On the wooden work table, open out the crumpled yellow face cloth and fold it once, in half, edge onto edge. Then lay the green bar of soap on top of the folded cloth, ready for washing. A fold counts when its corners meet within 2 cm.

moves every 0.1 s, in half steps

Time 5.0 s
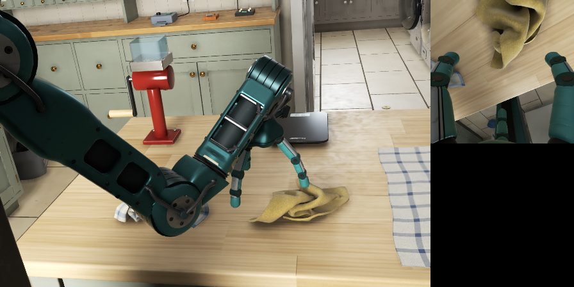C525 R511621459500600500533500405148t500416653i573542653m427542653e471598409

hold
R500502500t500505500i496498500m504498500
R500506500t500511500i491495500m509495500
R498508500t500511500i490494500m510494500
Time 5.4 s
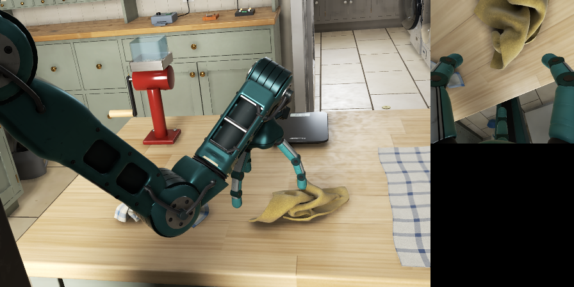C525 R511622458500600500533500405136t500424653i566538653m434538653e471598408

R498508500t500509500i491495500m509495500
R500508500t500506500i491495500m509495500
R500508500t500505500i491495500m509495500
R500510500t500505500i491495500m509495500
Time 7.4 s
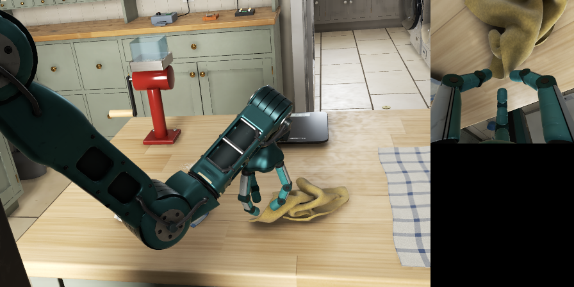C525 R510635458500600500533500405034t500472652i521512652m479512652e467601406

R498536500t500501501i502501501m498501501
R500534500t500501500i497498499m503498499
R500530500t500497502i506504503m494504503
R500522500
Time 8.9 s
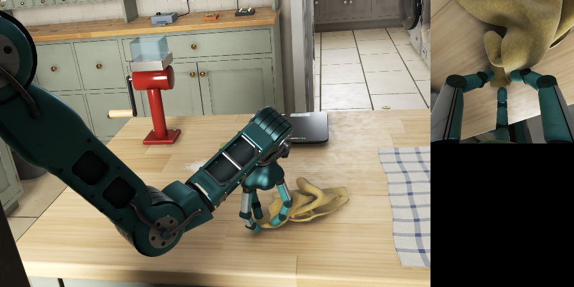C525 R510644458500600500533500405031t500476652i521512652m480512653e464603404

hold
Rt500505500i497498500m505497499
Rt500505500i496498500m505497500
Rt500505500i496498500m505497500
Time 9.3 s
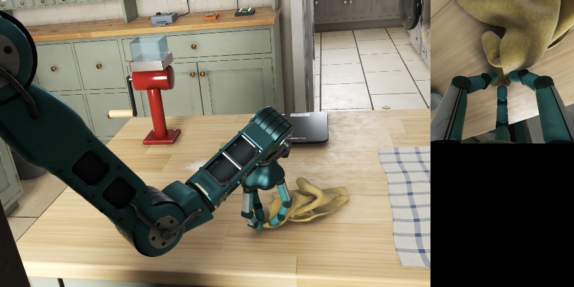C525 R510644458501600500532500405020t500482652i517510652m485508653e464603404

Rt500505500i496498500
Rt500505500i496498500m505497500
Rt500505500i496498500m505497500
Rt500505500m505497500
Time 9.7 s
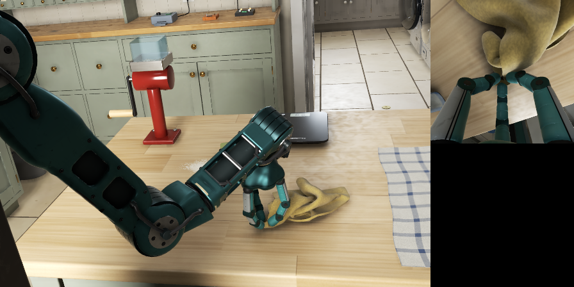C525 R510644458501600500532500405010t500488653i514508652m490506653e464603404

Rt500505500i496498500m506497499
Rt500506499i496498500m506496499
Rt500507499i496498500m507496499
Rt500503498i499499499m504498498
Rt500515492i484491491m518490488
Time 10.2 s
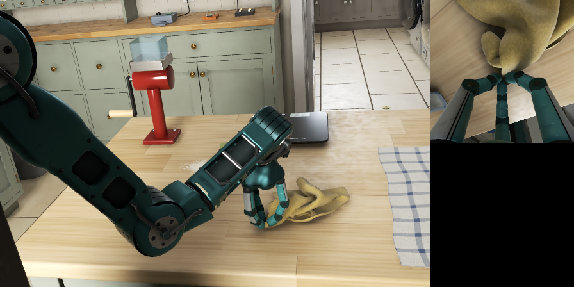C525 R510644458501600500532500405007t500489654i513507653m492505655e464603404

Rt500527483i471483479m531482474
R498502500t500534477i464479469m539478463
R498488500
R498472502
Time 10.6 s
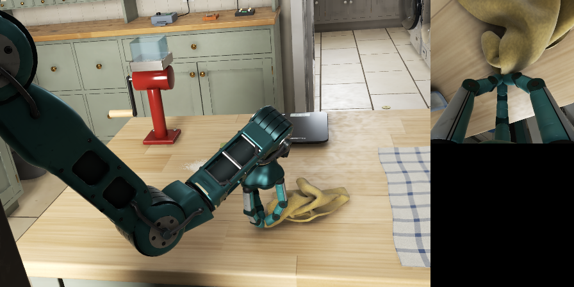C525 R510643458500600500533500405000t500492653i509505651m493504653e464603404

R498450509502502500500
R496434517504506499500
R494424528506508499500
R490420537507510496500
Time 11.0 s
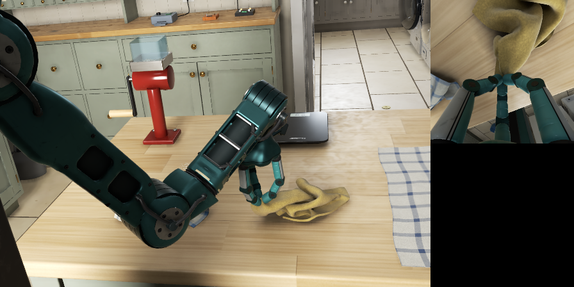C525 R509630462501600503529502404000t500493653i508505651m493504653e467601407

R489418543509510496500
R489416543509510496500
R489416543509512496500
R489418543509512496500
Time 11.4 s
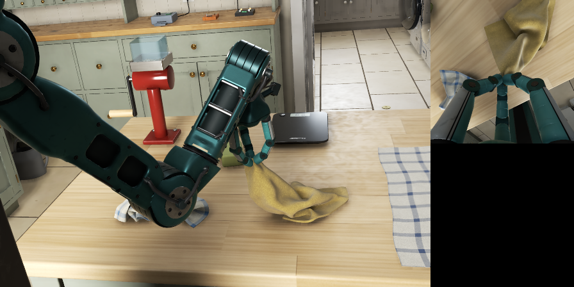C525 R507611472505599509521508403000t500493653i508505651m493504653e469596414

R489418543507510496500
R487416544508510498500
R487416544510512498500
R489418543509512496500i468482471
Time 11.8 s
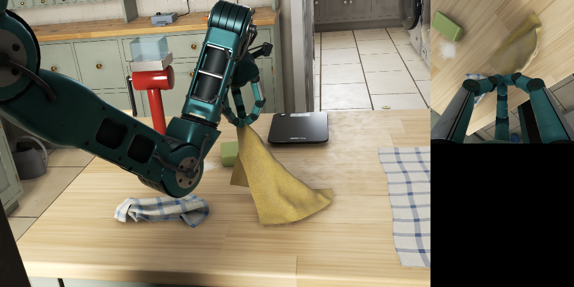C525 R505593481508598515513514402000t500493653i508505651m493504653e473589424

R489418543509510496500
R488420541509510496500
R491432535507510496500
R493450526505506497500
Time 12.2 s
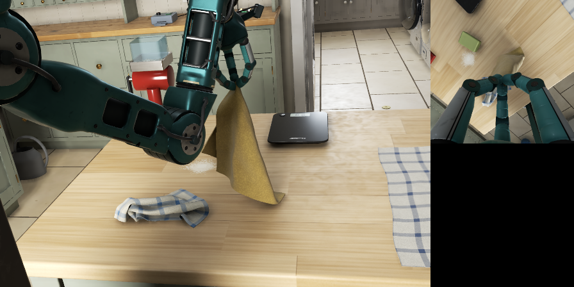C525 R502576490513597521506520402000t500493653i508505651m493504653e474579433

R497472513503504497500
R499490504
hold
hold
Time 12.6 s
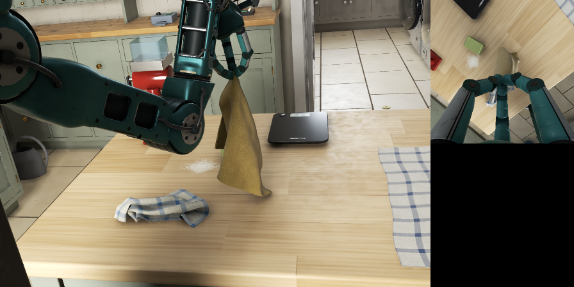C525 R502572492514597522504521402000t500493653i508504651m493504654e474577436

hold
hold
hold
hold
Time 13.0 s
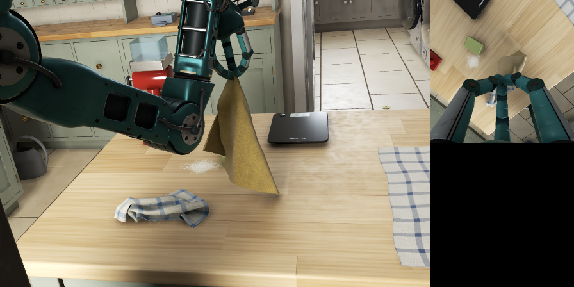C525 R502572492514597522504521402000t500493653i508504651m493504654e474577435

hold
hold
hold
hold
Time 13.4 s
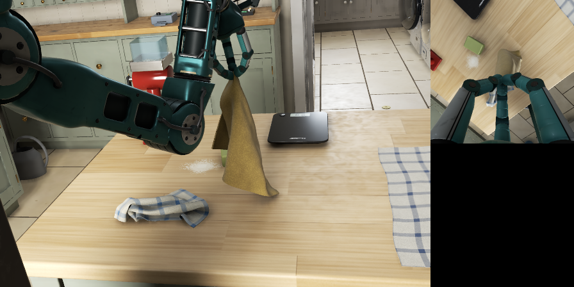C525 R502572492514597522504521402000t500493653i508504651m493504654e474577435

hold
hold
hold
hold
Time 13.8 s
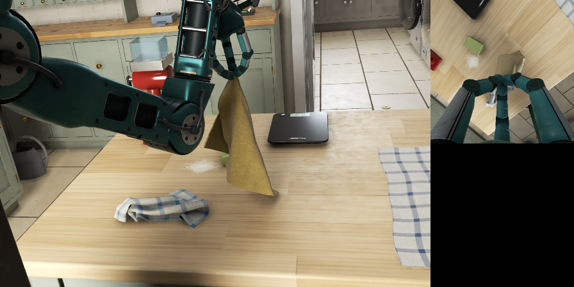C525 R502572492514597522504521402000t500493653i507504650m493504654e474577435

hold
Rt500530478
hold
hold
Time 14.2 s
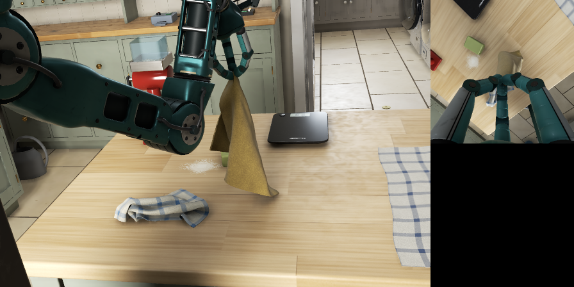C525 R502572492514597522504521402000t500493653i508504650m493504654e474577435

hold
hold
hold
hold
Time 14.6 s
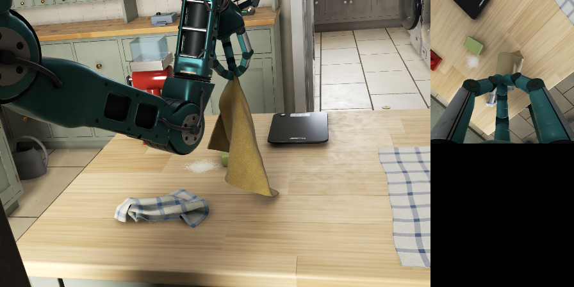C525 R502572492514597522504521402000t500493653i507504650m493504654e474577435

hold
hold
hold
hold
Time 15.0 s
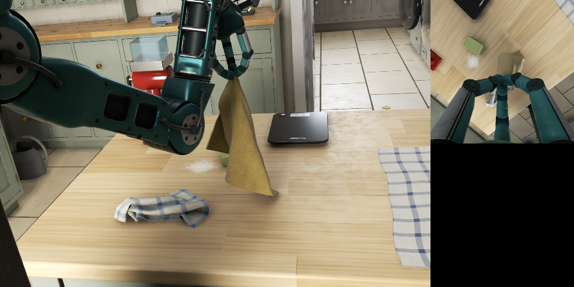C525 R502572492514597522504521402000t500493653i507504650m493504654e474577435

hold
hold
hold
hold
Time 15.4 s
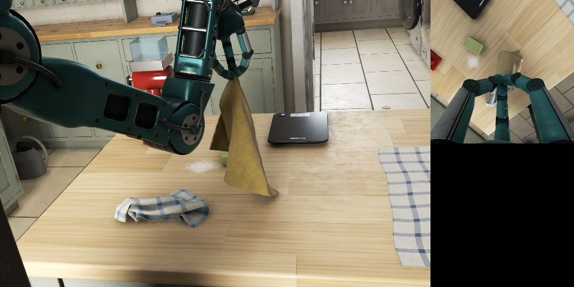C525 R502572492514597522504521402000t500493653i507504650m493504654e474577435

hold
hold
hold
hold
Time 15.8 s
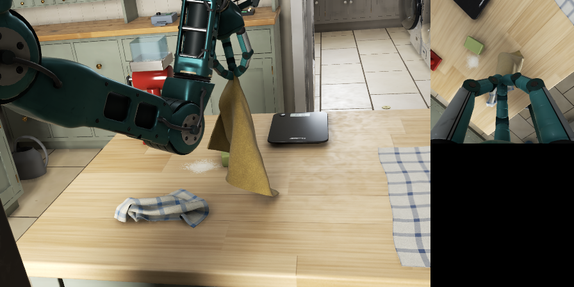C525 R502572492514597522504521402000t500493653i507504650m493504654e474577435

hold
hold
hold
hold
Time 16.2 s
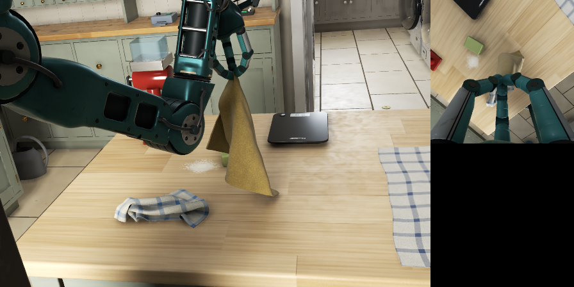C525 R502572492514597522504521402000t500493653i507504650m493504654e474577435

hold
hold
hold
hold
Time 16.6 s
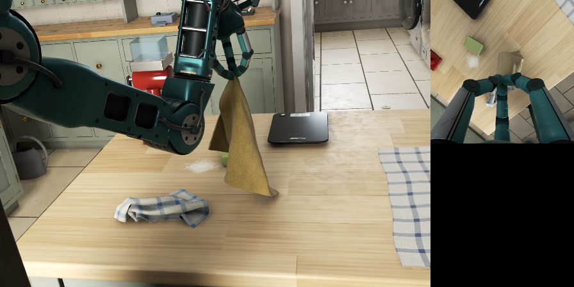C525 R502572492514597522504521402000t500493653i507504650m493504654e474577435

hold
hold
hold
hold
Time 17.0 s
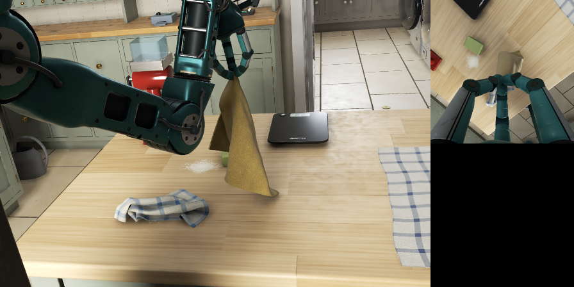C525 R502572492514597522504521402000t500493653i507504650m493504654e474577435

hold
hold
hold
hold
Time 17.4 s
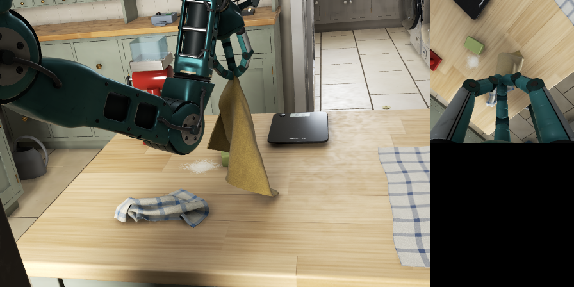C525 R502572492514597522504521402000t500493653i507504650m493504654e474577435

hold
hold
hold
hold
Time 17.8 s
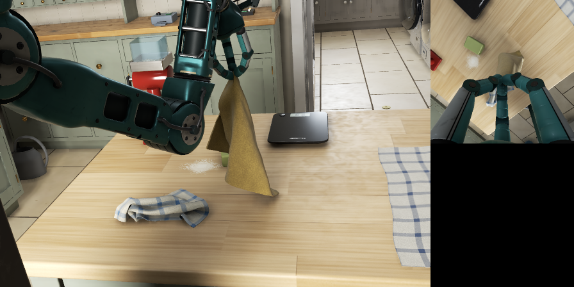C525 R502572492514597522504521402000t500493653i507504650m493504654e474577435

hold
hold
hold
R498492502506506501500
R495484505514512499500
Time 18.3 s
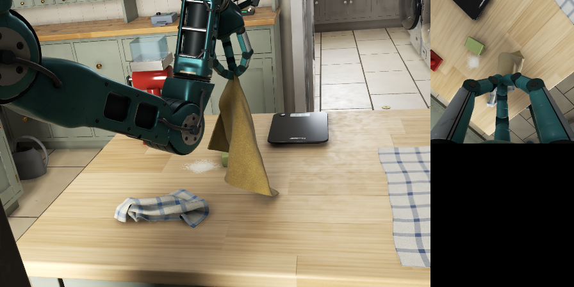C525 R502572493514596523503523403000t500493653i507504650m493504654e474577435

R493476504518516496500
R496476501522520495500
R506488490522524495500
R520508477518524496500
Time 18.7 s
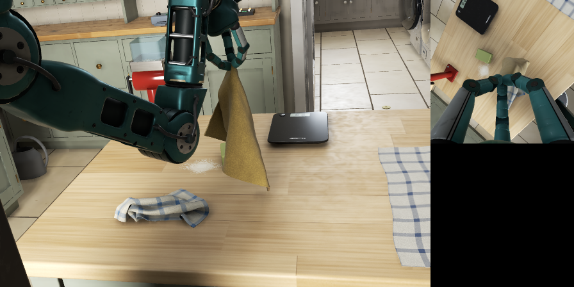C525 R502568493522591535489537408000t500493653i507504650m493504654e471581434

R534528460514522497500
R544542450510520498500
R546550449499518504500
R541556454490516510500
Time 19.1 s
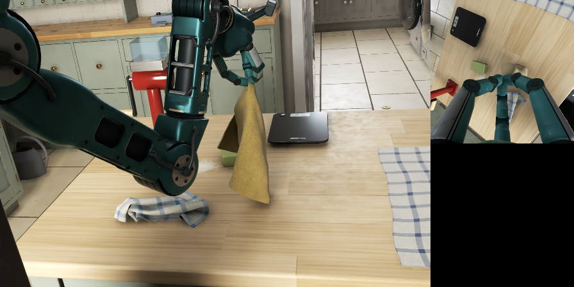C525 R511576483527589536476543413000t500493653i507504650m492504654e470590424

R538560459481514516500
R535562464476512520500
R536560466476510522500
R535560464476512522500
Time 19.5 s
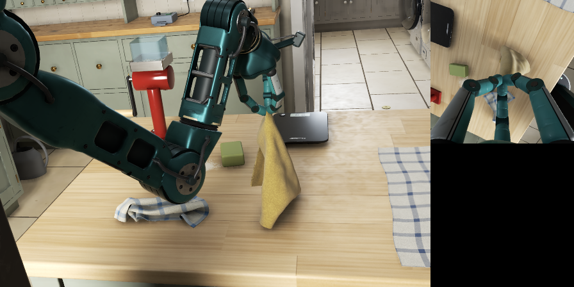C525 R518589474516597520463524410000t500493653i507504650m492505654e474591420

R535560464476512522500
R535560462478510519500
R536564459483510516500
R538566459488512511500
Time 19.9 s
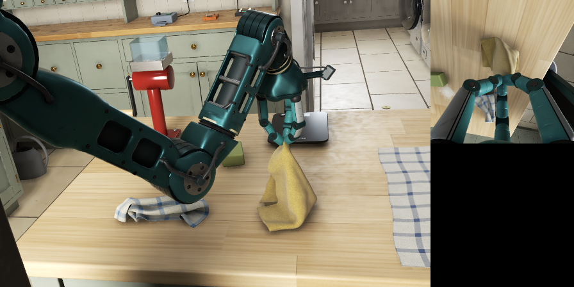C525 R526603465502600503453504412000t500493653i507504650m492505654e478590417

R538568457493512506500
R539568455498512500500m539477462
R539570453500512498500
R539570453500512498500
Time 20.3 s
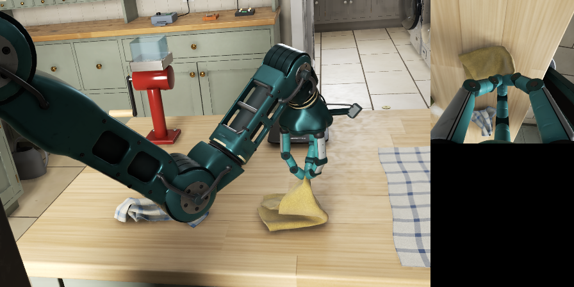C525 R534618455499600500445499416000t500493653i507504650m492505654e477594409

R537568455500512498500
R539566455502512498500
R539562453502512500500
R539556455500512500500
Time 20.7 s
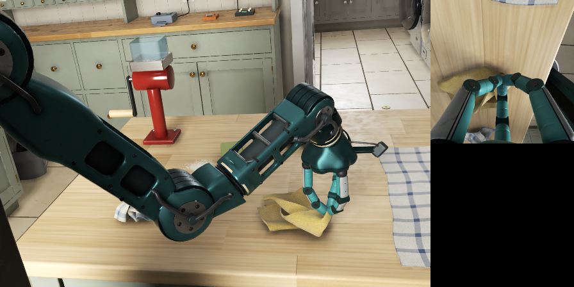C525 R543633445499600500438500422000t500493653i507504650m492505654e476597403

R533542462500512498500
R524530470500508498500
R513516485500504498500
hold
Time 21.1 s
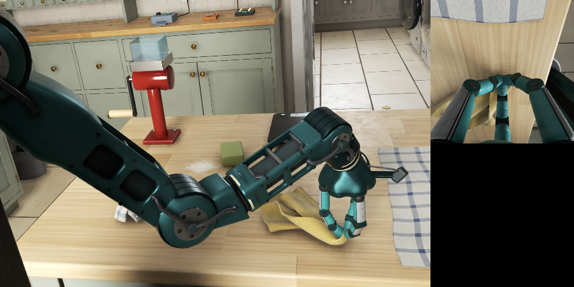C525 R549640438500600500433500426000t500493653i507504650m492505654e477597400

hold
hold
hold
hold
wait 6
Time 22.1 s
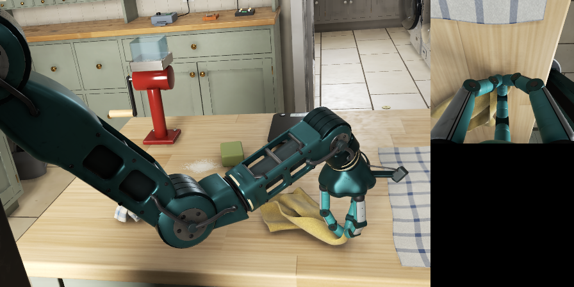C525 R549640438500600500433500426000t500493653i507504650m492505654e477597400

R508500490
R516502480
R522502471
R527502465
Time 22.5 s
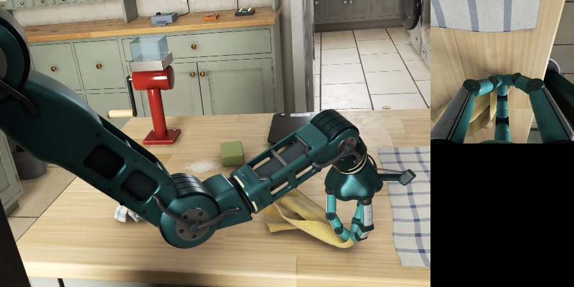C525 R552640434500600500433500426000t500493653i507504650m492505654e479596398

R524502470
R520502477
R510502488500500500500
R503500495
